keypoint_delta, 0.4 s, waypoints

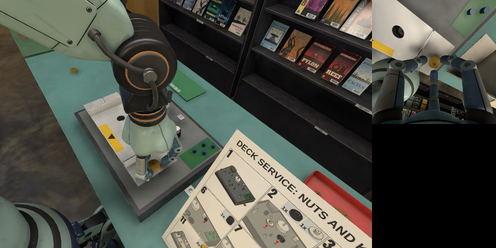R -47 379 222, 0 100 0, 70 0 -71, 31, tips 0 -24 146, 21 12 146, -20 12 146. Base. Camera 1295, 5 75 66, 100 -6 0

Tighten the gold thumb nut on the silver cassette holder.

R500501501485500463515500535t500500500i500500500m501499500 B500500500
